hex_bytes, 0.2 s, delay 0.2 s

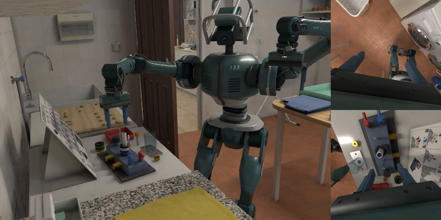R -211 392 1082, 0 100 0, -86 0 -52, 60. L 417 254 1023, 0 100 0, -85 0 53, 110. Base. Camera 1411, -1 30 95, 100 5 0

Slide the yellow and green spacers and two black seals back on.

5AE87F90D8008008007A7800800800800800800000800800800
